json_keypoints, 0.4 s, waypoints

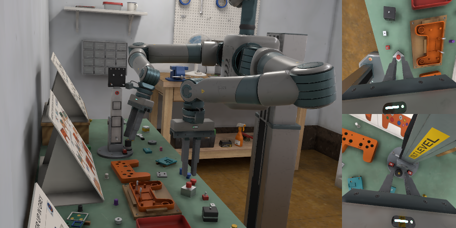R 520 65 73, 28 16 -95, 48 -88 0, 36. L 320 451 78, 0 0 -100, 98 22 0, 18. Base. Camera 478 1505 503, -8 -97 -22, -100 7 6
{"right": {"points": [486.1, 46.3, 186.5, 506.3, 89.5, 72.9, 533.3, 40.6, 72.9]}, "left": {"points": [319.8, 451.8, 197.6, 338.1, 455.5, 77.5, 301.1, 447.3, 77.6]}, "base": [0.0, 0.0, 0.000]}

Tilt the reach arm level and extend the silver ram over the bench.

{"right": {"points": [476.5, 55.9, 308.4, 509.3, 83.7, 192.9, 508.9, 27.8, 192.9]}, "left": {"points": [319.5, 452.2, 197.5, 338.0, 455.9, 77.5, 300.9, 447.7, 77.5]}, "base": [0.2, -0.3, 0.000]}
